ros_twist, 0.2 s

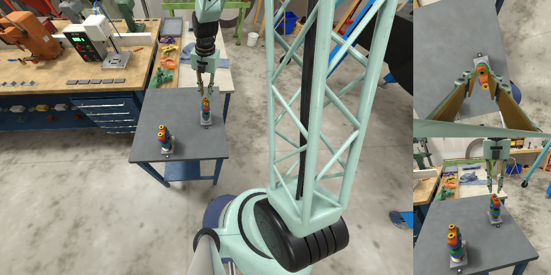R 697 179 224, 0 0 -100, -39 -92 0, 34. Camera 48 207 793, 51 -3 -86, -5 -100 0

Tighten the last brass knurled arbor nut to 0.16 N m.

twist: {linear: {x: 0.000, y: 0.000, z: 0.165}, angular: {x: 0.00, y: 0.00, z: 0.00}}
gripper: {position: 0.034}
